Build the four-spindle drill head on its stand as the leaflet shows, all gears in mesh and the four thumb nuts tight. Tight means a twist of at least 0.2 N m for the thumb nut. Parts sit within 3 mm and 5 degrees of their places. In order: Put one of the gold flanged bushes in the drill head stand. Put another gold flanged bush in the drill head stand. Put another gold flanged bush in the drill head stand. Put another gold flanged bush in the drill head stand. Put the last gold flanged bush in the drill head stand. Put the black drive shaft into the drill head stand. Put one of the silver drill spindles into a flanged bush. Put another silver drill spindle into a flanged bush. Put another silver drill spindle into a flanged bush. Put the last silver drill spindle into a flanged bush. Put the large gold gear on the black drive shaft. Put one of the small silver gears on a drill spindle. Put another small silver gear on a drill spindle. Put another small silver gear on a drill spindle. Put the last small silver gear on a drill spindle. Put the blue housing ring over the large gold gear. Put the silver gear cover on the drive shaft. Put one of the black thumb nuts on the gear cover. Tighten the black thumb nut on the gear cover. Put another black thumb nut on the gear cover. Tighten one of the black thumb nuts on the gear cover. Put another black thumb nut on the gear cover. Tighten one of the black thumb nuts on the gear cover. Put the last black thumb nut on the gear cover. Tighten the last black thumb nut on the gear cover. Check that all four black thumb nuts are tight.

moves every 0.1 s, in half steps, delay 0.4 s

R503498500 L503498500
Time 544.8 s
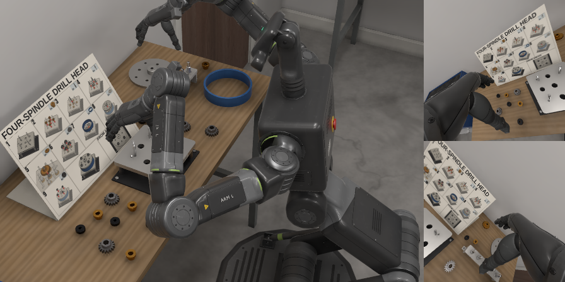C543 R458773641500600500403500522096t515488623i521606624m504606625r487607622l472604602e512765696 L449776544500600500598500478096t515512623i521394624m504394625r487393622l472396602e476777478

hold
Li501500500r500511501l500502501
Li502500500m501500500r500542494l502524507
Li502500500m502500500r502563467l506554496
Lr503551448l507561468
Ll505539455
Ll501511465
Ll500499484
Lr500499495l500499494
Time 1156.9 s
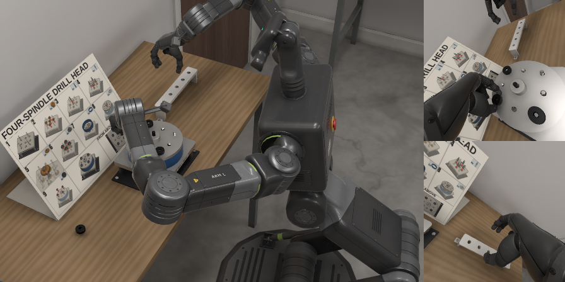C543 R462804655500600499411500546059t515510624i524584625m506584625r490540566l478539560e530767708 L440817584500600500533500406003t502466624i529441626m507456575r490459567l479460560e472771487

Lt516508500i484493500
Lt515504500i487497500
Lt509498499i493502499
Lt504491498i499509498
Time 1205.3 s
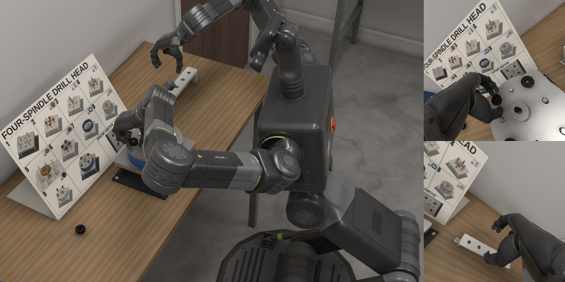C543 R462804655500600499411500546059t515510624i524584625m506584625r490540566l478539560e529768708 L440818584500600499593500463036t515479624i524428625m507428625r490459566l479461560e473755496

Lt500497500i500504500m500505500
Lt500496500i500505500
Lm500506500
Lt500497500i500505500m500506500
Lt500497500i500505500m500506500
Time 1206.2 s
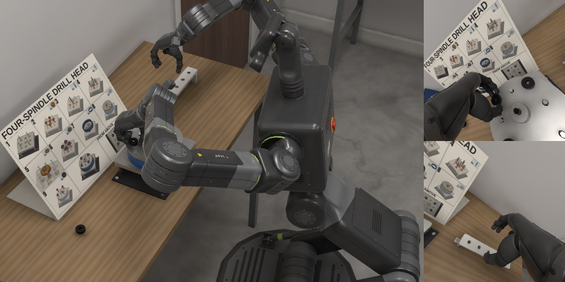C543 R462804655500600499411500546059t515510624i524584625m506584625r490540566l478539560e529768708 L440818584500600499593500464025t515474624i524434625m507435626r490459566l479461560e473755497

Lt501482495i498508497m499512496r500500498l500499498
Lt503470489i497515494m499517493r500500497l501500497
Lt503472490m499515494l501500497
Lt502475491i498513495m499514494r500500497l501500497
Lr500500497
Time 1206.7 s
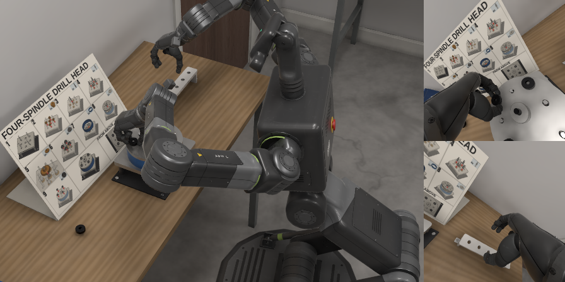C543 R462804655500600499411500546059t515510624i524584625m506584625r490540566l478539560e529768708 L440817584500600499593500464022t515474624i524438626m507436625r490459566l479461560e473755497

Ll500500498
L502498499500502500500r500500497l500500498
L502498499500512500500
L502498499500518500500r500499497l500499498e502504487
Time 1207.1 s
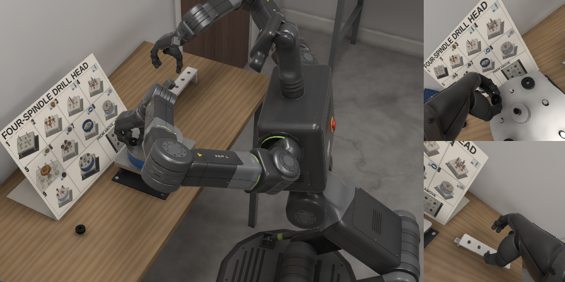C543 R462804655500600499411500546059t515510624i524584625m506584625r490540566l478539560e529768708 L440818584500600499593500464018t515471624i524439625m505438625r490460563l479461556e473755497

L502498499500522500500
L502498499500522500500t501473490i497513495r500499498l500499498
L502498499500522500500t501470487i497515494m500515493r500499498l500499499
L502498499500522500500t501466485i497518493m500517492
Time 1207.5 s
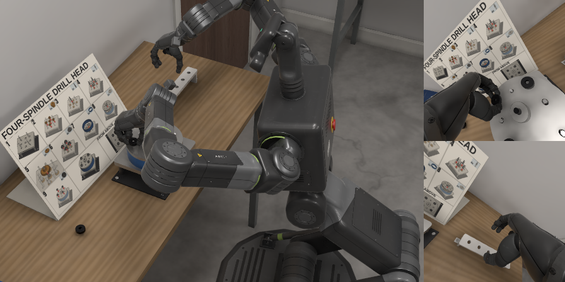C543 R462804655499600499411500546059t515510624i524584625m506584625r490540566l478539560e530768708 L440818584500600499592500461018t515471624i524439625m505438625r490460559l479461554e473755496

L502498499500522500500t501465484r499499499l500499499
L502498499500522500500r499499499
L502498499500522500500
L502498499502522499500t498466485
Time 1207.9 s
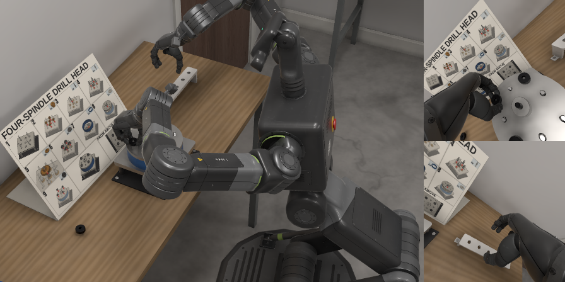C543 R462804655500600499411500546059t515510624i524584625m506584625r490540566l478539560e530768708 L440818584500600499585500447018t517471624i524438625m505439625r490458557l479459551e474757493

L503498500502522499500
L503498500500522500500
L503498500500522500500t497466484m501517491e502506493
L500498500501520502500e500506494
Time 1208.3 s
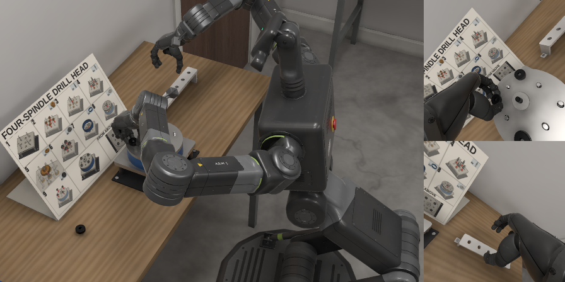C543 R462804655500600499411500546059t515510624i524584625m506584625r490540566l478539560e530768708 L440818584500600499576499435016t519470624i525439625m504439625r490457556l478458551e474760491

L500498500500514500500
L502498499500510500500t496466484
L501498502500508500500
L501498502500508500500
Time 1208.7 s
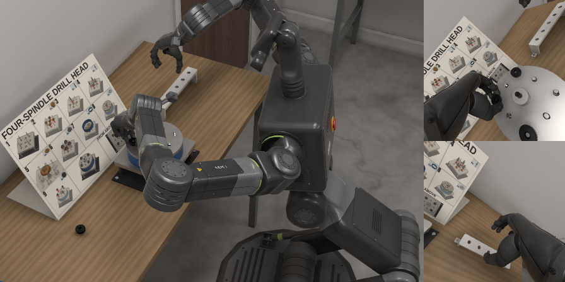C543 R462804655499600499411500546059t515510624i524584625m506584625r490540566l478539560e530768708 L440818584500600499565499424016t519470624i525439625m504439625r490457556l478458551e474762489

L502498499500508500500t494466484
L502498499500508500500
L500498500500508500500
L500498500500510500500
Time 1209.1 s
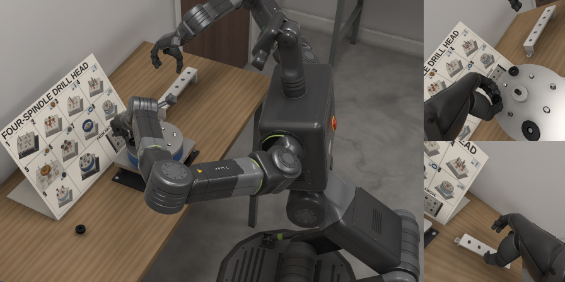C543 R462804655500600499411500546059t515510624i524584625m506584625r490540566l478539560e530767708 L440818584500600499559500419016t519470624i525439625m505439625r490457556l478458551e474763488

L500498500500510500500
L500498500500508500500t493466484
L500498500500508500500
L502498499500508500500
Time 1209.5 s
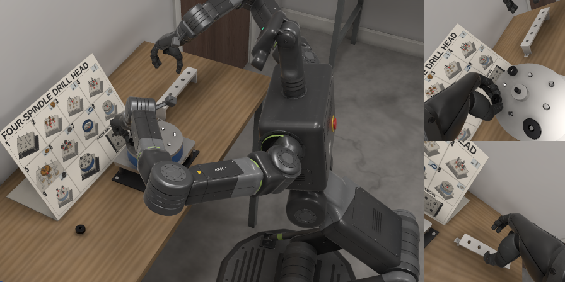C543 R462804655500600499411500546059t515510624i524584625m506584625r490540566l478539560e530767708 L440818584500600499554499416016t519470624i525439625m505439625r490457556l478458551e474764488

L502498499500508500500t492466484
L502498499500508500500
L502498499500510500500
L499498498500510500500t491466484i496516494m500519491
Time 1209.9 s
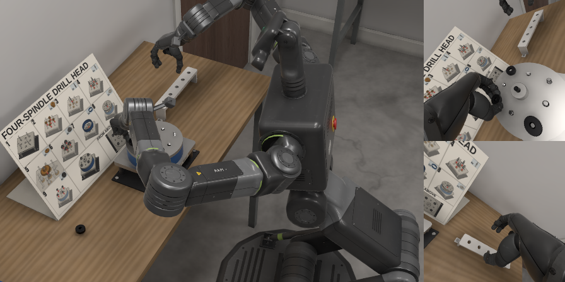C543 R462804655499600499411500546059t515510624i524584625m506584625r490540566l478539560e530767708 L440818584500600499550499413016t519470624i525439625m505439625r490457556l478458551e474765488

L499498498500508500500
L499498498501510502500
L497498497501516502500t491466484m502520490
L497498497500520500500
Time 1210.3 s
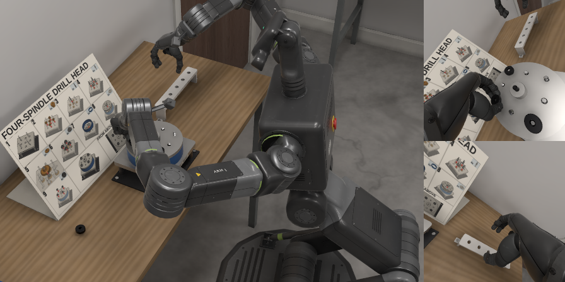C543 R462804655500600499411500546059t515510624i524584625m506584625r490540566l478539560e530767708 L440818584500600499545499411016t518470624i525440625m505438625r490457556l478458551e473766487

L496500498500522500500
L497500497500522500500
L502498499500498500500
hold
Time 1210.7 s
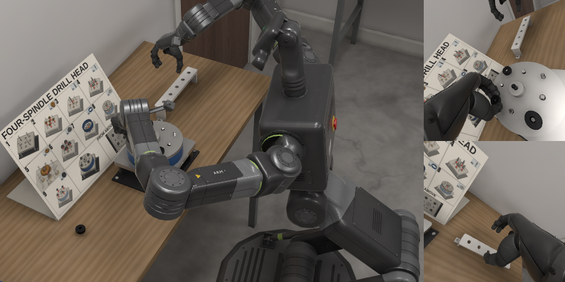C543 R462804655499600499411500546059t515510624i524584625m506584625r490540566l478539560e530767708 L441818584500600500538500407016t517470624i523440625m503439625r490457556l478458551e473767487

hold
hold
hold
hold
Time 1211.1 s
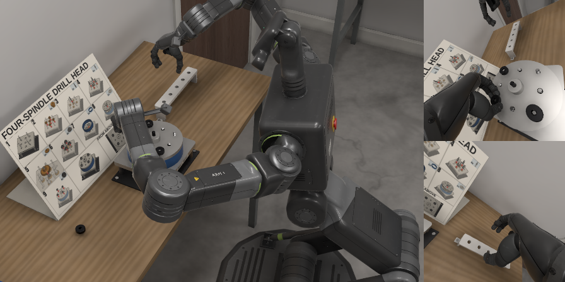C543 R462804655500600499411500546059t515510624i524584625m506584625r490540566l478539560e530767708 L441818584500600500530500405016t517470624i523440625m504438625r490457556l478458551e472769487

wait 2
Lt491466484i498514494m501520490
hold
Lt492471488i498512495m499517492
Lt496486496i499504499m496509497
Lt503500500i500497501m496501500
Lt504501500i500495501m499501499
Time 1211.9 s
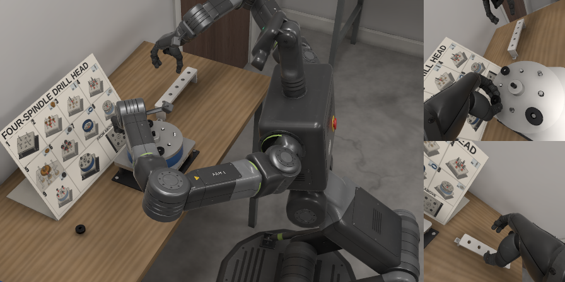C543 R462804655500600499411500546059t515510624i524584625m506584625r490540566l478539560e530767708 L441818584500600500533500405017t517470624i524441625m506438625r490457556l478458551e472769487

Lt503501500i500495501m499500499
Lt500501499i500496500m499499499
Lt499504500i500494501m499496500r500500501
Lt497508500i500489500m499492500r500503503l500501501
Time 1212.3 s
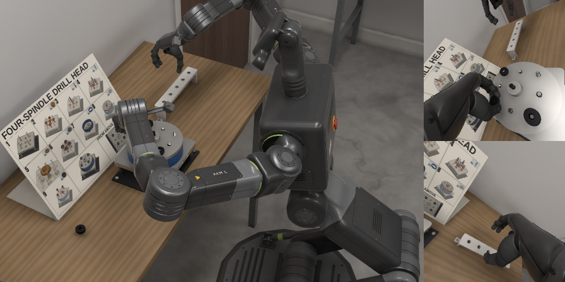C543 R462804655499600499411500546059t515510624i524584625m506584625r490540566l478539560e530767708 L442818585500600500532500405017t514472624i524443624m507436626r490457556l478458551e472769487

Lm500494500r500502506l500502505
Lt498503501i500495500r500501504l500501504
Lt499499501m501499500r500500503l501501506
Lt500498500r500500502
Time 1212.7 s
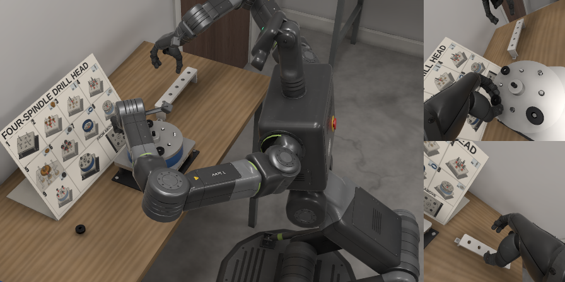C543 R462804655500600499411500546059t515510624i524584625m506584625r490540566l478539560e530767708 L440818584500600500532500405024t517474624i524436625m506434625r490457556l478458551e472769487

Ll501501504
Lr500500502l500500502
Lr500500502
Lr500500502l500500501
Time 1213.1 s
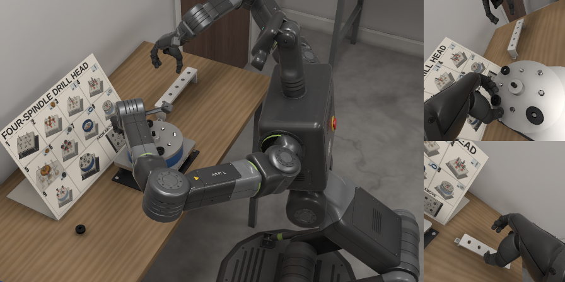C543 R462804655500600499411500546059t515510624i524584625m506584625r490540566l478539560e530767708 L440818584500600500532500405038t515480625i524428625m506428625r490459561l478460555e472769487

L502490499r500500502
L502480499
L496466490
L492460475
L482470452
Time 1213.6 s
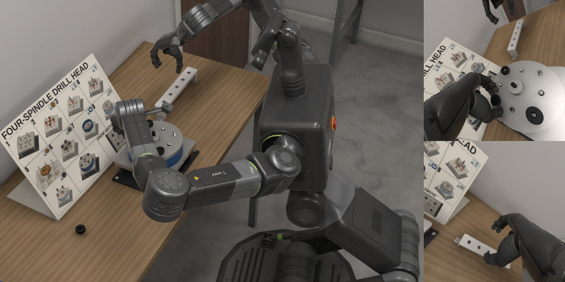C543 R462804655500600499411500546059t515510624i524584625m506584625r490540566l478539560e530767708 L441818584500600500532500405036t515479624i524428625m506428625r490460565l479461560e472769487

L472484431e524510461
L466494421e527514458
L465498419t500501500i500499500m500499500
L462508422
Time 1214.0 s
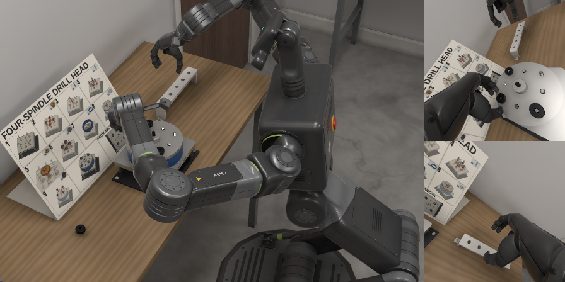C543 R462804655500600499411500546059t515510624i524584625m506584625r490540566l478539560e530767708 L439811581500600500532500405036t515479624i524428625m506428625r490460566l479461560e474768486

L460512426t500502500i500498500m500498500
L460522429500498500500
L459528427t500502500i500498500m500498500e514520480
L457530426i500499500e514516483
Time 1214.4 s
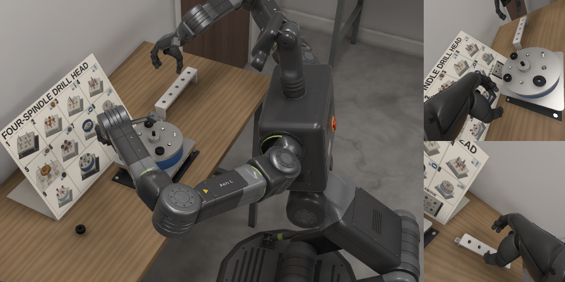C543 R462804655500600499411500546059t515510624i524584625m506584625r490540566l478539560e530768708 L432811565500600500532500405037t515479624i524427625m506427626r490460566l479461560e479771478

L457528426t500502500i500499500
L460530429i500499500m500499500
L460530432i500498500m500499500
L458530433498498501500t500501500m500498500
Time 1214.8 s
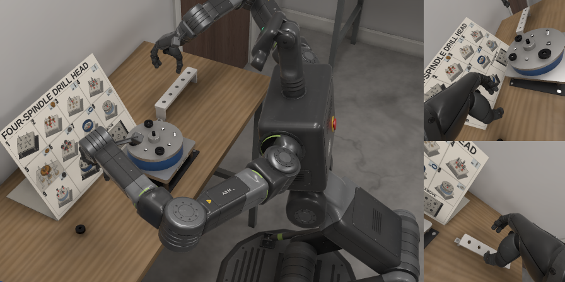C543 R462804655499600499411500546059t515510624i524584625m506584625r490540566l478539560e530767708 L423816550500600500533500406041t515481624i524425625m506425626r490460566l479461560e482776472

L461534436m500499500
L468542451
L480550467e494514502
L490542485e494510502
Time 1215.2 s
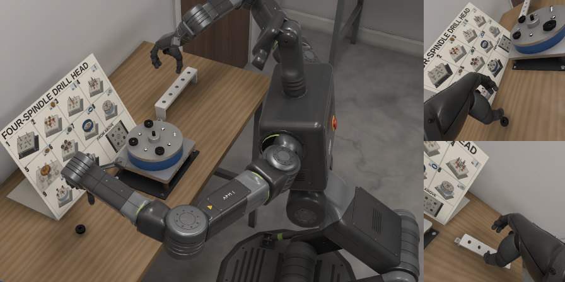C543 R462804655500600499411500546059t515510624i524584625m506584625r490540566l478539560e530767708 L414822535500600500533500406044t515482624i524424625m506424626r490460566l479461560e484780470

L495530494e498508501
L499512498
hold
hold
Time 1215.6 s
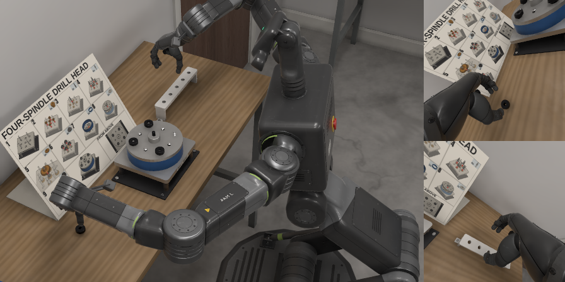C543 R462804655500600499411500546059t515510624i524584625m506584625r490540566l478539560e530767708 L407832525500600500533500406045t515483624i524423625m506423626r490460566l479461560e483784470

L501498502
hold
hold
L503496503
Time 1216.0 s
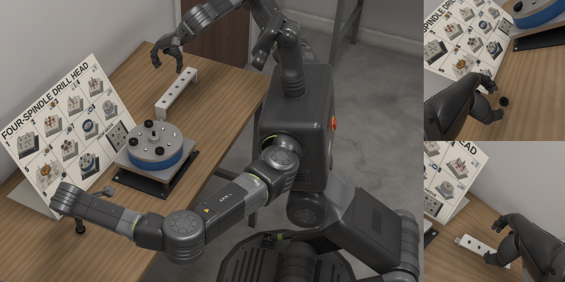C543 R462804655499600499411500546059t515510624i524584625m506584625r490540566l478539560e530767708 L407835525500600500534500406045t515483624i524423625m506423626r490460566l479461560e483785470

hold
L503496503
hold
hold
hold
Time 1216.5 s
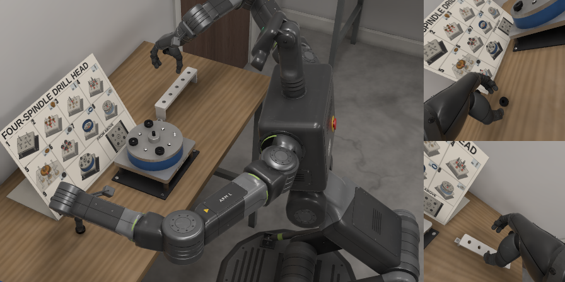C543 R462804655500600499411500546059t515510624i524584625m506584625r490540566l478539560e530767708 L407835525500600500534500406045t515483624i524423625m506423626r490460566l479461560e482785470

Lt500503501i499497501m500502499
Lt500510502i497488502m499516490
Lt500520501i495480501m498526475
Lt500524498i494479498m500528458
Lt500519497i494484496m502517464
hold
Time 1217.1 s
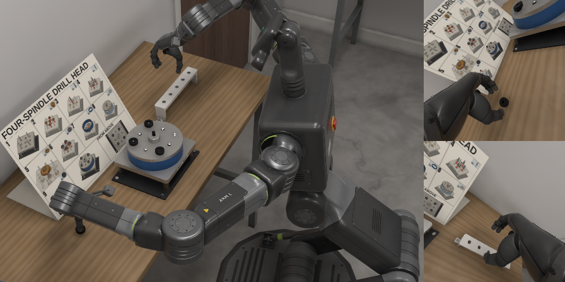C543 R462804655500600499411500546059t515510624i524584625m506584625r490540566l478539560e530767708 L407835525500600500534500406047t515485625i523421626m506425625r490460566l479461560e482785470

Lm500502493
Lm500500495
hold
hold
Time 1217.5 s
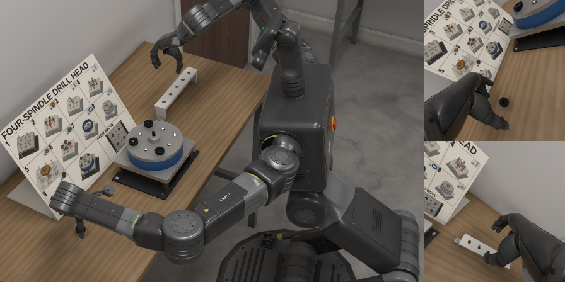C543 R462804655500600499411500546059t515510624i524584625m506584625r490540566l478539560e530767708 L407835525500600500534500406068t515510624i516399625m506456581r490460566l479461560e482785470

hold
hold
hold
hold
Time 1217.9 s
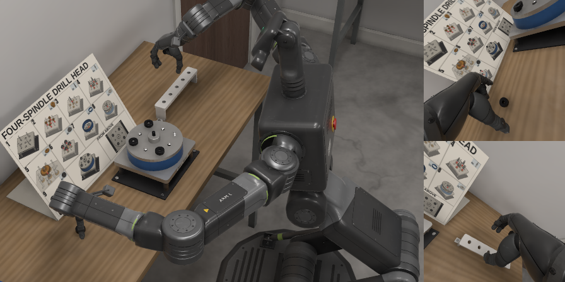C543 R462804655500600499411500546059t515510624i524584625m506584625r490540566l478539560e530767708 L407835525500600500534500406071t515512623i515397625m506456575r490460566l479461560e482785470

Lt501498501i500499500
L503500500t501494502i500503501
L503502500t500490503i500506502m500500499l500500499
L503504500t500498500i500502500l501500500
L501506502t500497500i500503500l501500500
L501508502t500496499i500504499
L501508502t500490500i500510500
L501506502501500502500t500489500i500512500
L501506502t500489500i500512500
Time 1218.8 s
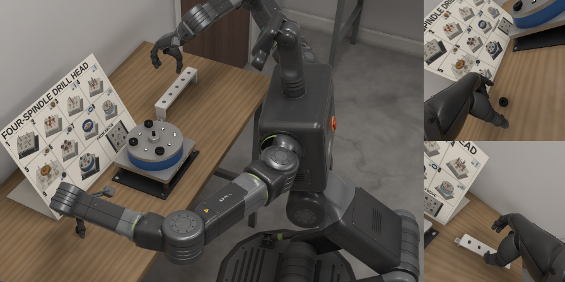C543 R462804655500600499411500546059t515510624i524584625m506584625r490540566l478539560e530767708 L407836525500600500534500406061t515505625i515402626m506456574r490460566l479461559e483785470

L503508500t500489500i500511500
L504514502t500490500i500505500
L503520500t500491500i500505500
L503520500t500498500i500505500
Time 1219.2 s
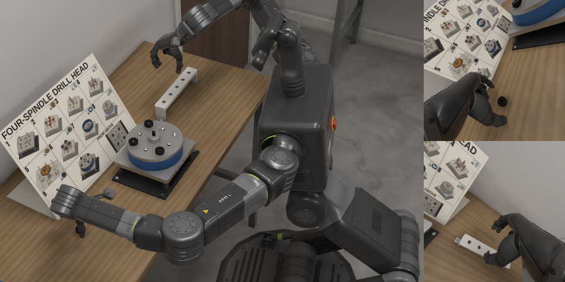C543 R462804655500600499411500546059t515510624i524584625m506584625r490540566l478539560e530767708 L407838525500600500534500406048t515497625i515411625m506456574r490460566l479461560e482786470

L503514500t500498500
L503506500t500498500i500503500
Lt501486498i501514498m500500498r500500498l500500498
Lt500498500i500502500m500500501r501500500l499500500
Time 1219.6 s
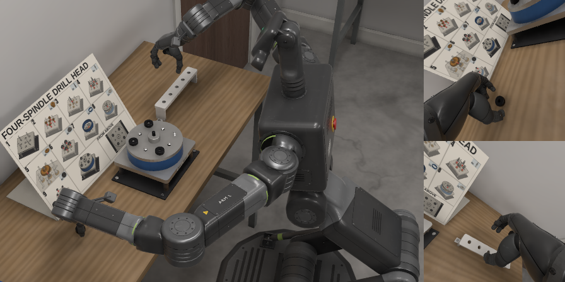C543 R462804655500600499411500546059t515510624i524584625m506584625r490540566l478539560e530767708 L407842525499600500534500406031t515484625i515421626m506456574r490460566l479461560e483787470

Li500497500m500500501r500500501
Li499493501r500500501l500500501
hold
hold
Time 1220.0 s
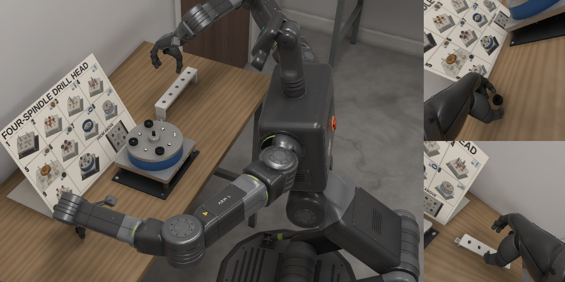C543 R462804655500600499411500546059t515510624i524584625m506584625r490540566l478539560e530767708 L407844525499600500534500406022t515479624i516428625m506456573r490460566l479461559e483788470

hold
hold
hold
L501500502
L501504502
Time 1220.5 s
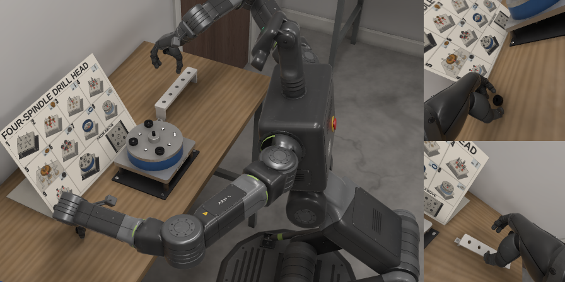C543 R462804655500600499411500546059t515510624i524584625m506584625r490540566l478539560e530767708 L407844525499600500534500406025t515480625i515426626m506456574r490460566l479461560e483788470

L501506502
L501504502
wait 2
Lt500496500i500504500
Lt500494500i500506500
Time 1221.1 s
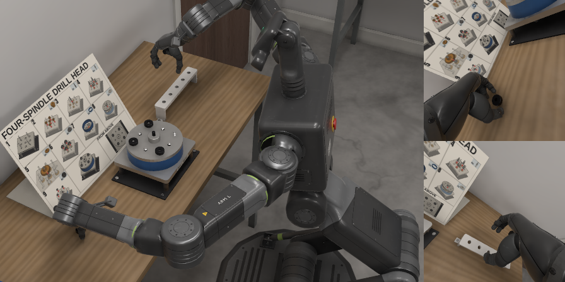C543 R462804655500600499411500546059t515510624i524584625m506584625r490540566l478539560e530767708 L407845525499600500534500406025t515480625i515426626m506456574r490460566l479461560e482789470

Lt500494500i500506500
Lt500495500i500507500
Lt500495500i500507500
Lt500495500i500507500
Lt500498499i500504499
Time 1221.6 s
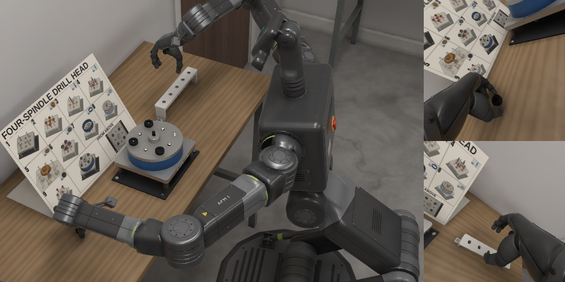C543 R462804655500600499411500546059t515510624i524584625m506584625r490540566l478539560e530767708 L407845525499600500534500406019t515476625i515430626m506456574r490460566l479461560e482789470

Lt500493498i501508497m500500498r500500499l500500499
Lt501489497i502511496m500500497r500500497l500500497
Lm500500497l501500497
Lt501488497m500500497r500500497
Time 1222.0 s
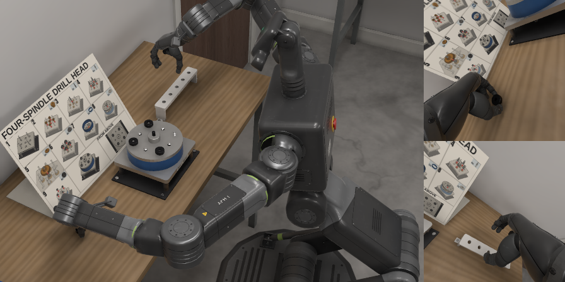C543 R462804655500600499411500546059t515510624i524584625m506584625r490540566l478539560e530767708 L407845525499600500534500406013t515473625i515434626m506456574r490460566l479461560e482789470

Lm500500497r500500497l501499498
Lm500500497l500500498
Lm500500497r500500497l500500498
Lm500500497r500500497l500500498
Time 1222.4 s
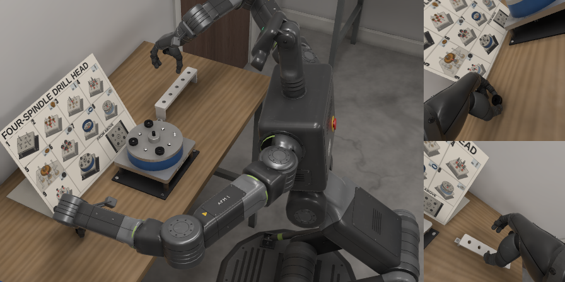C543 R462804655500600499411500546059t515510624i524584625m506584625r490540566l478539560e530767708 L407845525499600500534500406012t515473625i516436625m506456571r490460563l479461557e482789470

hold
Lm500500497r500499497l500499498
hold
hold
